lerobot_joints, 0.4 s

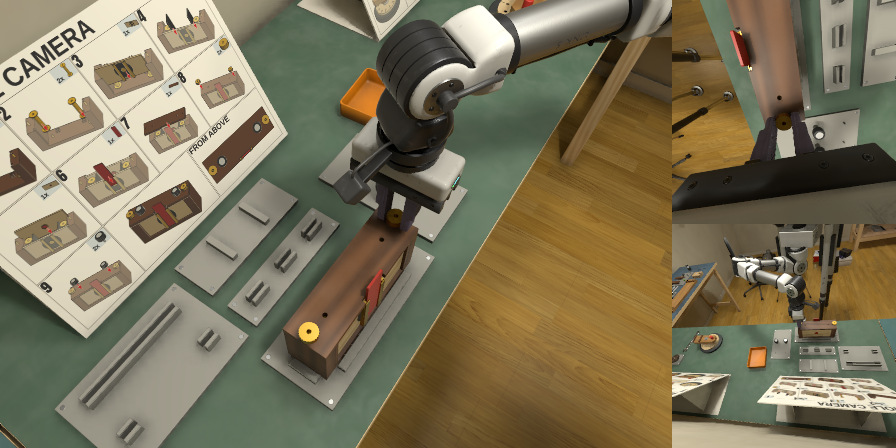R joints 41 109 -82 119 -69 88 -33, 620 150 105, 0 0 -100, 93 37 0, 21. Torso joints 555. Camera 381 416 636, 43 -31 -85, -58 -81 1
{"j1.pos": 41.0, "j2.pos": 108.9, "j3.pos": -81.7, "j4.pos": 118.9, "j5.pos": -69.4, "j6.pos": 88.0, "j7.pos": -33.0, "grip.pos": 19, "t1.pos": 555.2}

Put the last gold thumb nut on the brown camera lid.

{"j1.pos": 41.1, "j2.pos": 109.3, "j3.pos": -82.1, "j4.pos": 118.9, "j5.pos": -69.3, "j6.pos": 87.4, "j7.pos": 7.1, "grip.pos": 13, "t1.pos": 554.2}
